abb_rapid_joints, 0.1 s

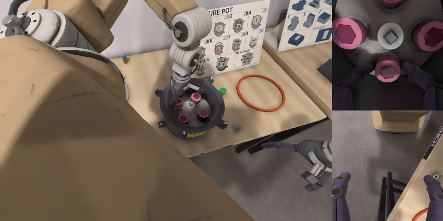R joints 93 5 -96 81 -84 2 76, 398 -93 128, 0 0 -100, 0 100 0, 126, tips 0 -74 146, 0 74 147. L joints 105 44 -126 129 -64 -7 -161, 286 298 89, -2 1 -100, -87 -49 1, 50, tips 0 33 146, 0 -33 147. Torso joints 515. Base. Head 55 60. Camera 59 56 588, 28 41 -87, 82 -57 0
T_ROB_R: MoveAbsJ [92.7,5.1,-96.2,81.3,-84.3,2.4,76.3], vmax, fine, tool0;
T_ROB_R: g_MoveTo 126.1;
T_ROB_R: Set_thumb [0.0,-74.4,146.1];
T_ROB_R: Set_index [0.0,73.6,146.7];
T_ROB_L: MoveAbsJ [105.2,44.2,-125.6,128.6,-64.1,-6.6,-161.4], vmax, fine, tool0;
T_ROB_L: g_MoveTo 49.6;
T_ROB_L: Set_thumb [0.0,33.4,146.0];
T_ROB_L: Set_index [0.0,-32.8,146.5];
Set_torso [515.2];
Set_base [0.0,0.0,0.0];
Set_head [55.0,59.9];

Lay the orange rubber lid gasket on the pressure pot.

T_ROB_L: MoveAbsJ [106.7,44.5,-125.0,129.7,-65.0,-5.3,-160.5], vmax, fine, tool0;
T_ROB_L: g_MoveTo 50.2;
T_ROB_L: Set_thumb [0.0,34.3,146.1];
T_ROB_L: Set_index [0.0,-33.2,146.5];
Set_base [0.0,0.1,0.0];
